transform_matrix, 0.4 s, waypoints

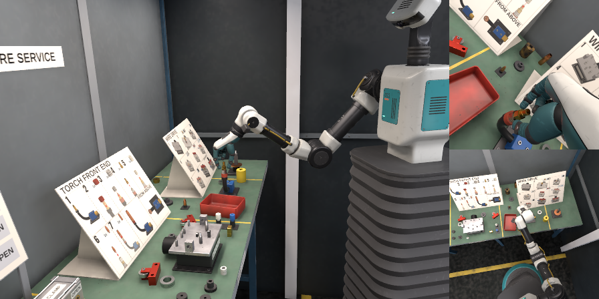R 580 -300 151, 0 -1 -100, 99 -13 0, 10, tips 15 29 124, 15 65 125, 6 43 74, -10 40 65, -22 39 59. Base. Camera 775 1044 600, -14 -95 -27, -99 16 -4
matrix: 0.134 0.991 -0.001 0.580 0.991 -0.134 -0.007 -0.300 -0.007 0.000 -1.000 0.151; gripper: 0.010; thumb: 0.015 0.029 0.124; index: 0.015 0.065 0.125; middle: 0.006 0.043 0.074; ring: -0.010 0.040 0.065; little: -0.022 0.039 0.059
base: 0.000 0.000 0.000

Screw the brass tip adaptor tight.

matrix: -0.703 0.711 -0.005 0.580 0.711 0.703 -0.003 -0.300 0.001 -0.005 -1.000 0.152; index: 0.015 0.065 0.126; little: -0.021 0.039 0.059
